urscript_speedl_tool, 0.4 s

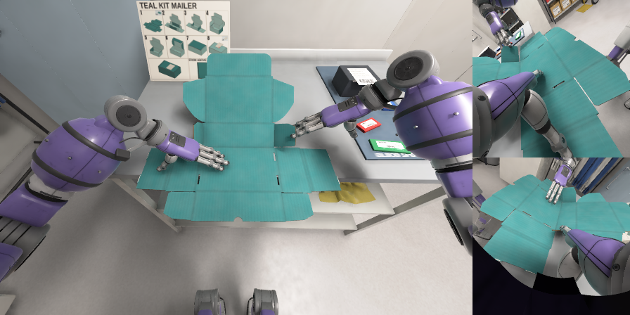R 271 386 337, 12 99 -2, -98 12 16, 96, tips -5 -26 113, 31 149 89, 9 154 101, -18 145 98. L -143 438 269, -10 100 0, -99 -10 -5, 96, tips 19 33 112, 26 -145 95, 8 -161 92, -19 -147 95. Base. Head 0 54. Camera 1251, 0 81 58, 100 0 0

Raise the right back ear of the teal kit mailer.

speedl(in_tool([0.052, 0.075, -0.040, 0.00, 0.00, 0.00]), a=5) # right
rq_move(0) # right
set_thumb([0.000, 0.000, 0.000]) # right
set_index([-0.023, -0.018, 0.017]) # right
set_middle([-0.034, -0.002, 0.003]) # right
set_ring([0.000, 0.000, 0.000]) # right
speedl(in_tool([-0.001, 0.000, 0.001, 0.00, 0.00, 0.00]), a=5) # left
rq_move(0) # left
set_thumb([0.010, 0.004, -0.002]) # left
set_index([0.001, 0.002, 0.003]) # left
set_middle([-0.006, 0.002, 0.004]) # left
set_ring([0.001, 0.005, 0.008]) # left
set_base([0.000, 0.000, 0.000])
set_head([0.00, 0.00])
